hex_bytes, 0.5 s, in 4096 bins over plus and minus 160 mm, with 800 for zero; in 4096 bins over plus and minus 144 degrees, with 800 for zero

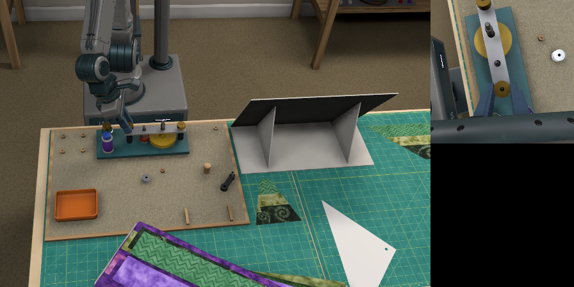R -152 1125 1062, 37 93 1, 3 0 -100, 23. Base. Camera 1223, 7 74 67, 100 -9 0

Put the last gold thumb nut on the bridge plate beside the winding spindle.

7E57F58567F67FF817D9D800800800
